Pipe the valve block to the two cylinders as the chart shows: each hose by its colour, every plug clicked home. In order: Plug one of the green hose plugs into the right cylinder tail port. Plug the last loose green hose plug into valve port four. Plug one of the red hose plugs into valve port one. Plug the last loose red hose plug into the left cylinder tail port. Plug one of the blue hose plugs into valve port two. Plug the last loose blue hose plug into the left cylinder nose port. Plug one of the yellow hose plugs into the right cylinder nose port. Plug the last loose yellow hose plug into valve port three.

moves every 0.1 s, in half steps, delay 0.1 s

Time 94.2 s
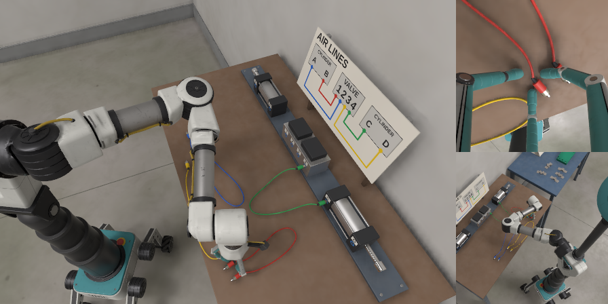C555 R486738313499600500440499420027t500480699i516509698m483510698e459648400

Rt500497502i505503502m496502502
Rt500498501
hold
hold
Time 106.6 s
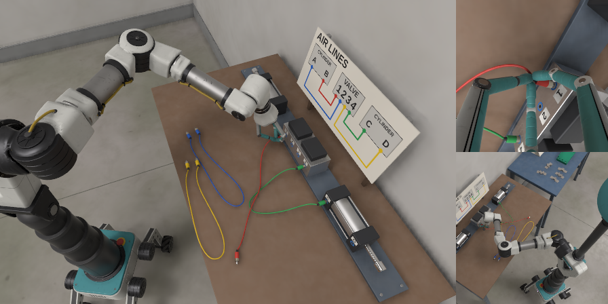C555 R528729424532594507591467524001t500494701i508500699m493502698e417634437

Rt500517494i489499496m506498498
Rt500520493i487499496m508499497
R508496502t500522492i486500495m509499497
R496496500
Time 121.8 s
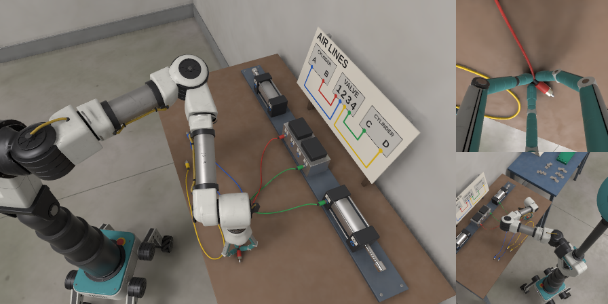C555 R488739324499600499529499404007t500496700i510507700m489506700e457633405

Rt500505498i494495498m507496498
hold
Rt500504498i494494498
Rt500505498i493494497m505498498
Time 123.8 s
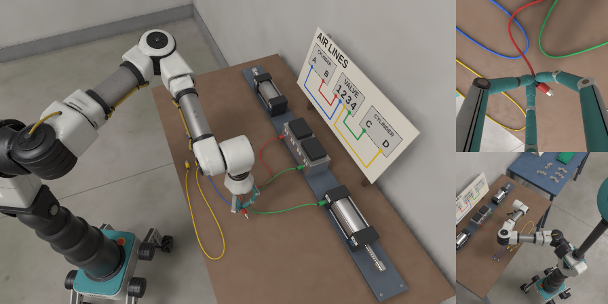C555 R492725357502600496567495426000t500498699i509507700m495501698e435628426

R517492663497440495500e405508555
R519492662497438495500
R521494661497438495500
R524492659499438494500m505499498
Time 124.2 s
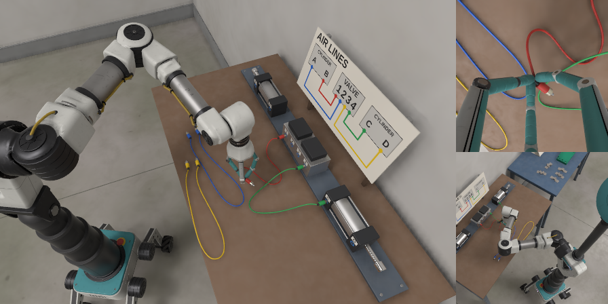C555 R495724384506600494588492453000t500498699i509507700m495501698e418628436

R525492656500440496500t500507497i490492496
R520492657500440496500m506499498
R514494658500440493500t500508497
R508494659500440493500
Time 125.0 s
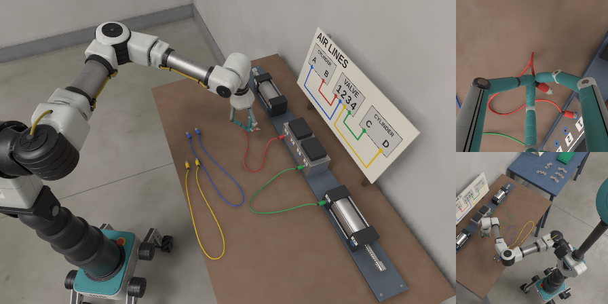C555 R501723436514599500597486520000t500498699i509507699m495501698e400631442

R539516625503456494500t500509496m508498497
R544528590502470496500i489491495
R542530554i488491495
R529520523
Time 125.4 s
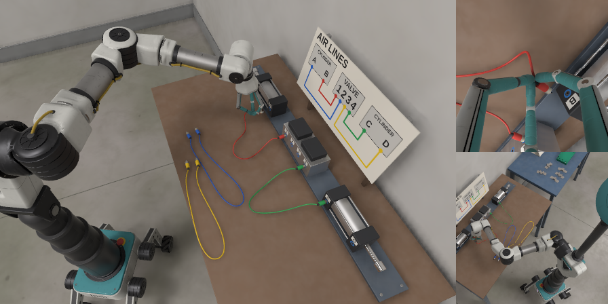C555 R507726456516599504589484542000t500498699i508507699m495501697e404634441

R513508506503498498500
R503500501502498499500
hold
hold
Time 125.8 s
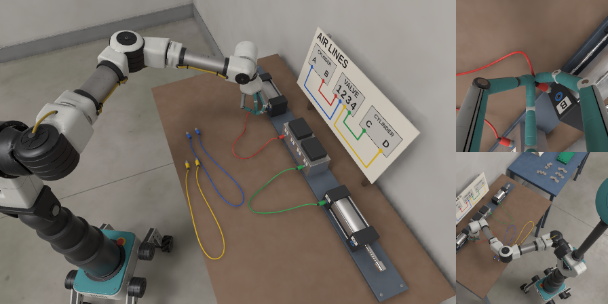C555 R510728458516599505588483544000t500498699i508507699m495501697e408636440

hold
R495498496503494489500
R494500494506488478500
R493502492510482469500
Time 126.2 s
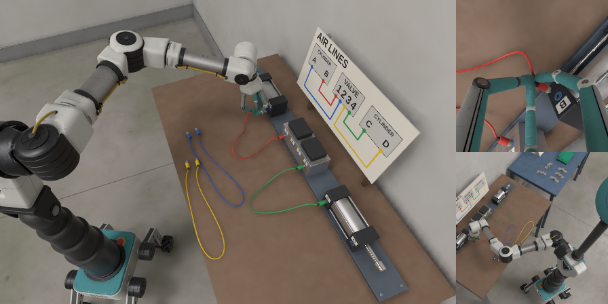C555 R510728458518598506587481545000t500498699i508507699m495501697e408637440

R494502490509480467500
R497500490506486474500
R498498492503492485500
hold
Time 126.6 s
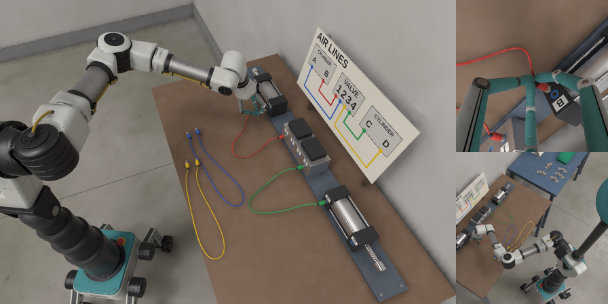C555 R511729458533593513578465552000t500498699i508507699m494501697e397639443

hold
hold
hold
R503498501501500497500t500511496i487490495m510497497
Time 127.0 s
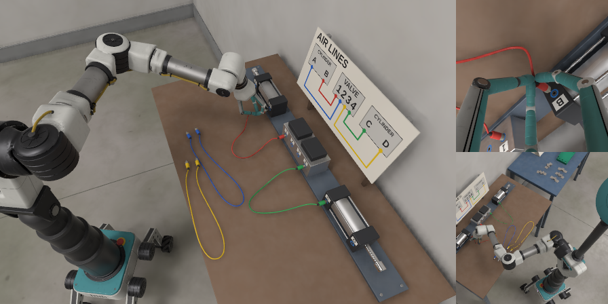C555 R511729458534593514577464553000t500498699i508507699m495501697e396640443

R509500504501502495500i486490494
R517500506m511496496
R520498507502500496500
R525496507t500511495
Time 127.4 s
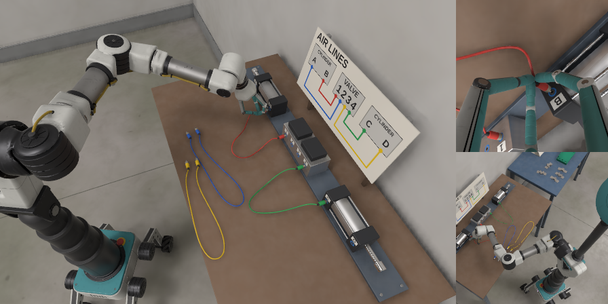C555 R513729458536592514577462552000t500498699i508507699m495500697e396641443

R526492506t500511496i487491495m509498497
R532492507t500513495i486492494m510499497
R534492508i486493494
Rt500516495i488496495m507502498
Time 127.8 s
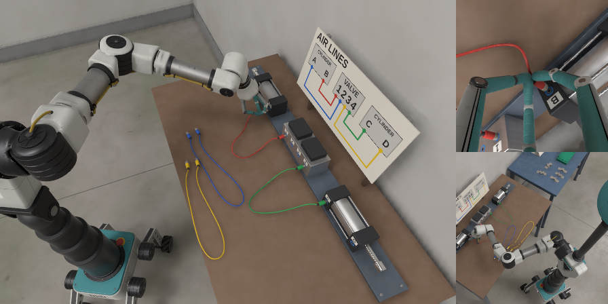C555 R515729459536592514576463552003t500491701i508501699m496495696e399641442

Rt500519494i486497495m508503498
R510498501
R496498498
R489496497
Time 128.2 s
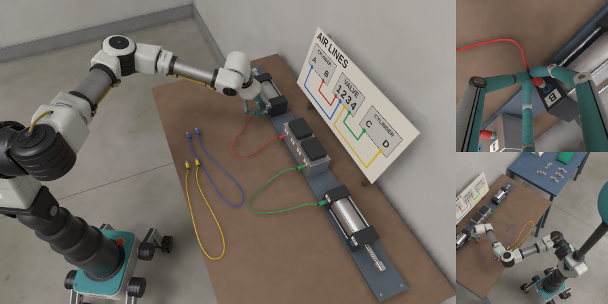C555 R516729459536592514577462552008t500490702i513495698m496494696e402641442

R486496496
R488494500
hold
Rt500516493
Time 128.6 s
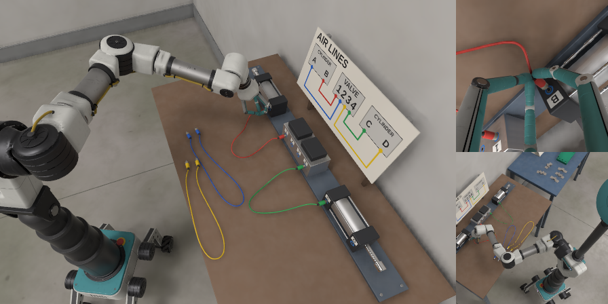C555 R515729459536592515576462552002t500494701i512500699m496499697e399641443

Ri482496494m510498497
R497494499
hold
hold
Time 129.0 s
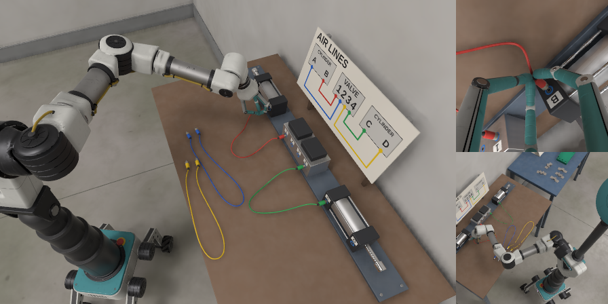C555 R515729459537592515576461552002t500495701i512502699m496499696e398641443

hold
hold
hold
hold
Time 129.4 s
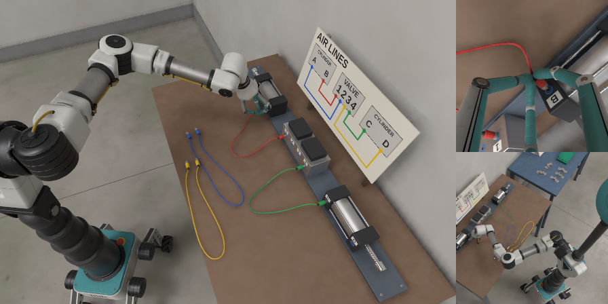C555 R515729459537592515576461552002t500495701i512502699m496500696e398641443

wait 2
R496498498
R488498495
R479498491
R479496491
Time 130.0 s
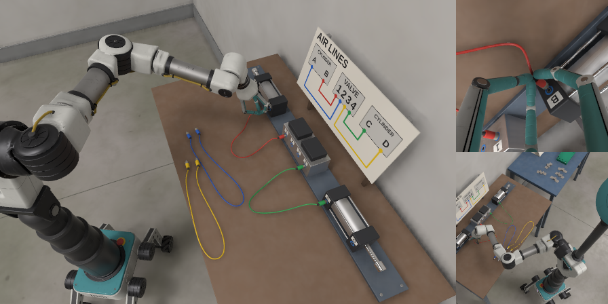C555 R514729459537592515576461552001t500495700i512503700m497500696e397641443

hold
hold
hold
hold
hold
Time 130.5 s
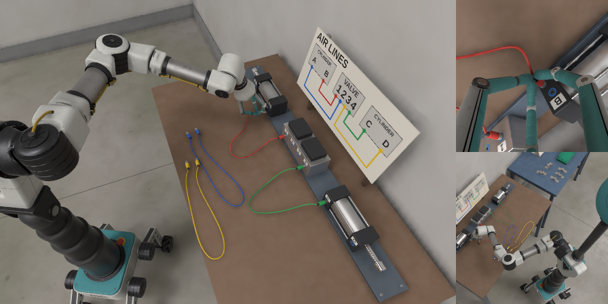C555 R512729458537592515576461552000t500495700i511503700m497501696e395641443

R489494497496502509500
R481492495493502520500
R469490490485502538500
R461492483480502550500
R460504482479502551500
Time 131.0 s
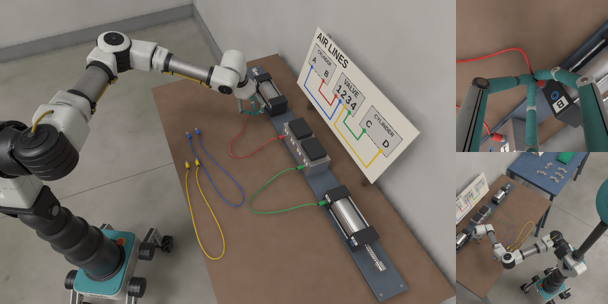C555 R509729458528595511580470553000t500495700i511503700m497501696e399638443

R465520483483502542500
R475534489488500528500
R485538495495500515500
R492528498
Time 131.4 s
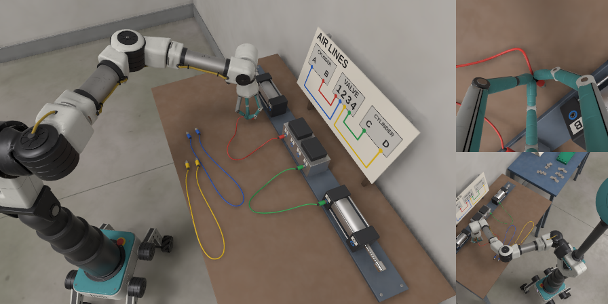C555 R502732455504600500584496554000t500495700i511503700m497501696e410636440

hold
hold
hold
R497498499
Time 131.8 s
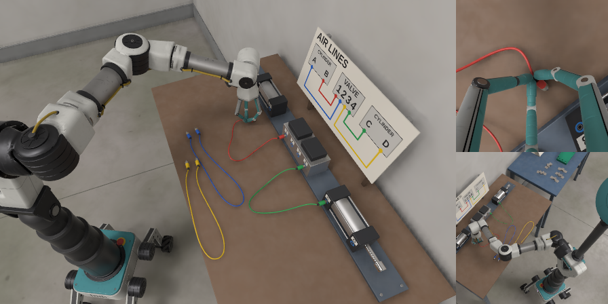C555 R501735454501600499584499554000t500495700i511504700m497501696e412638439

hold
Rt500511495i485494494m506497498
Rt500498498i496500498m496503501
Rt500484499i507507499m485510503
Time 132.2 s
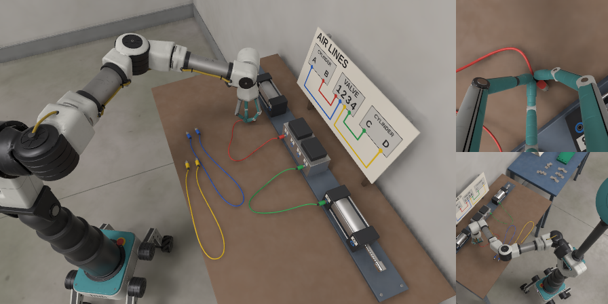C555 R501735455501600500584499554000t500495700i511504700m497501696e412638439

Rt500481500i512509500m481512504
Rt500482500i513508501
Rt500492500
Rt500498500i502501500m498501500
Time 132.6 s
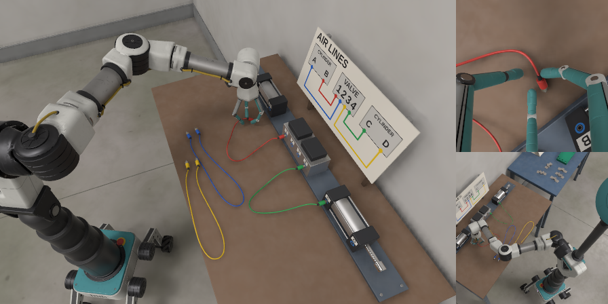C555 R501736455501600500584499554035t500476700i521512699m479512700e412638439

hold
R498488497
R498474497
R496454498
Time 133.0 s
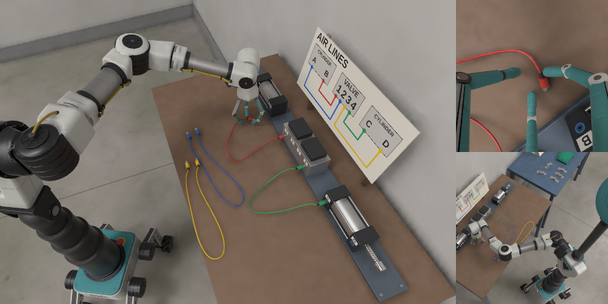C555 R501735455501600500584499554039t500474700i523513699m477513700e412638439

R496436500
R496430500t500495500i504503500m496503500
R497434499
R498452497
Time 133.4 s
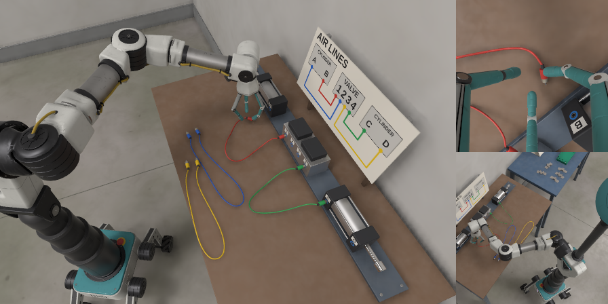C555 R501727455501600500584499554041t500473700i524513699m477514700e411633439

hold
hold
R496494498
hold
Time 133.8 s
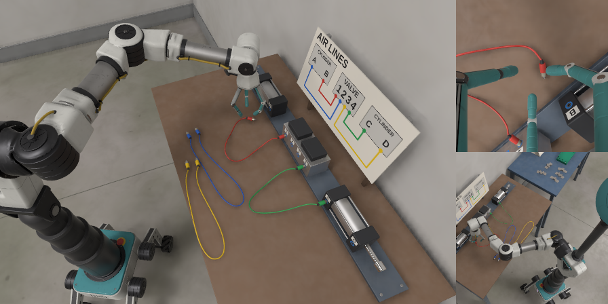C555 R501721455501600500584499554049t500469700i527516699m473516700e410630439

hold
hold
hold
hold
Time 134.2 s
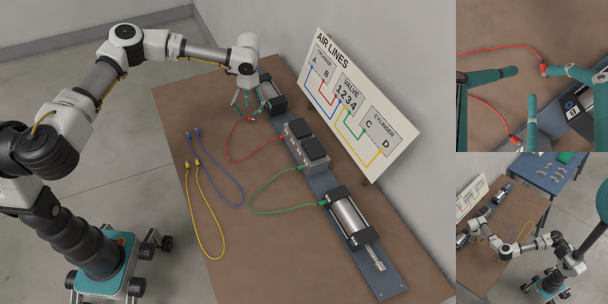C555 R501721454501600500584499554049t500469700i527516699m473516700e410630439

hold
hold
hold
hold
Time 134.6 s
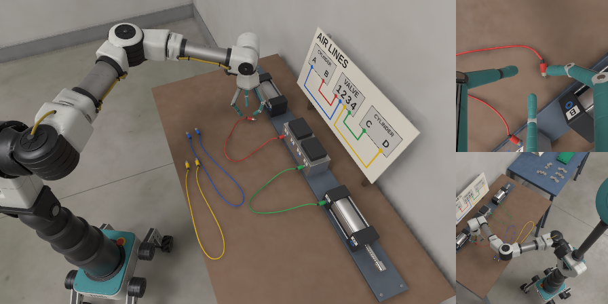C555 R501721455501600500584499554049t500469700i527516699m473516700e410630439

hold
hold
hold
R497500499500490500500
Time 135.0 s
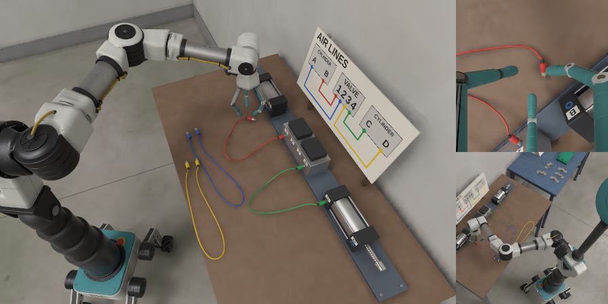C555 R501721455501600500584499554049t500469700i527516699m473516700e410630439

R495504503500478500500
R492510507500458500500
R490516510500440500500
R488520516500424500500
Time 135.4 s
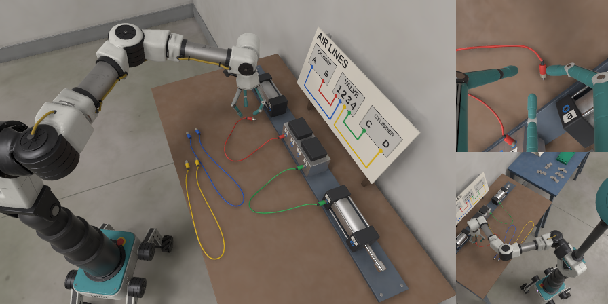C555 R501722455501600500578499562049t500469700i527516699m473516700e410631439

R488524519500416500500
R486524520500414500500
R484524516500420500500
R486518512502434499500
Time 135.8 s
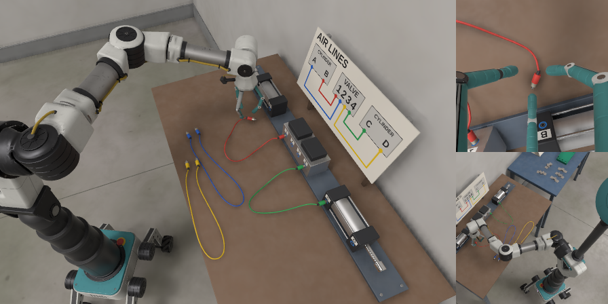C555 R499726458501600500544500590049t500469700i527516699m473516700e410633440

R491512508502452499500
R493506504500472500500
R496502500500486500500
hold
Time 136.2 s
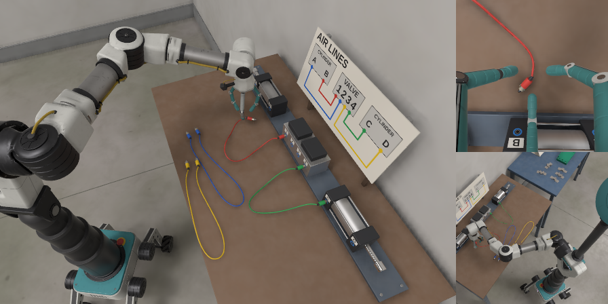C555 R498729460501600501514499599049t500469700i527516699m473516700e409634440

hold
hold
R504510502t500503500i498498500m503498500
R508526507500502500500t500505500i496497500m505497500
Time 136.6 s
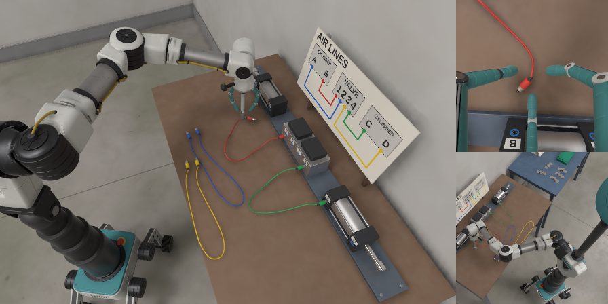C555 R498730460501600501511499599049t500469700i527516699m473516700e409634440

R513540506t500505500m505497500
R511542503t500505500i496498500m505497500
R507528500t500505500i496498500
R502514499t500501500i499499500
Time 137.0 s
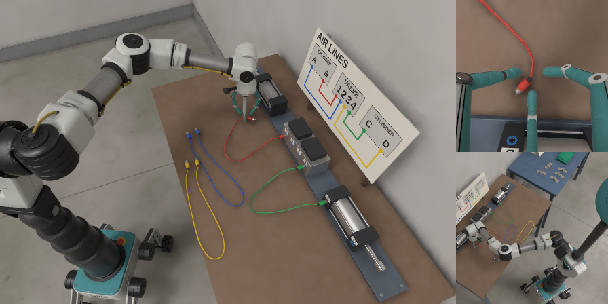C555 R500736461501600500512500599036t500476700i522513699m480512700e412638439

Rt500505498i493496498m507495497
R496498498t500501500i498499500m500499500
Rm499500500
hold
